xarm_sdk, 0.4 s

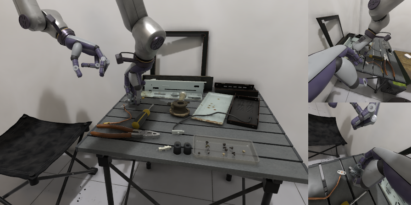R 597 44 28, -3 -7 -100, 37 93 -7, 41, tips 17 24 137, 25 82 138, 6 82 138, -11 28 70. L 500 154 125, -30 -54 -78, -88 48 0, 56, tips 16 -16 137, 26 -88 138, 5 -88 138, -11 -31 88. Camera 145 -487 320, 66 63 -40, 69 -72 -1
right.set_servo_cartesian([597.4, 43.5, 27.6, -175.8, -0.3, 158.5])
right.set_gripper_position(331)
right.move_thumb(16.8, 24.2, 136.6)
right.move_index(25.3, 82.0, 137.9)
right.move_middle(5.5, 81.8, 137.6)
right.move_ring(-11.0, 27.6, 70.5)
left.set_servo_cartesian([500.2, 153.6, 124.8, 179.7, -38.5, -118.4])
left.set_gripper_position(448)
left.move_thumb(16.0, -15.6, 136.6)
left.move_index(25.8, -87.6, 137.9)
left.move_middle(5.5, -88.1, 137.9)
left.move_ring(-10.9, -30.5, 88.2)

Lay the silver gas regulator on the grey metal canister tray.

right.set_servo_cartesian([597.2, 43.6, 49.7, -175.8, -0.3, 158.5])
right.set_gripper_position(212)
right.move_thumb(18.8, 55.1, 126.7)
right.move_index(24.3, 65.0, 133.9)
right.move_middle(5.5, 65.8, 131.6)
right.move_ring(-10.9, 28.0, 70.9)
left.set_gripper_position(452)
left.move_thumb(16.1, -15.9, 137.3)
left.move_index(25.5, -87.5, 138.0)
left.move_ring(-10.9, -30.6, 87.5)
